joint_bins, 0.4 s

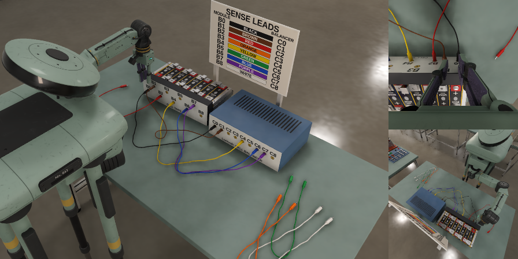R joints -75 108 81 81 -107 -101 -12, 698 298 134, 0 0 -100, -6 100 0, 22. Torso joints 564. Base. Camera -273 -847 1138, 56 49 -67, 66 -75 0

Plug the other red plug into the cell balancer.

127 116 136 84 147 127 225 46 129 128 128 128
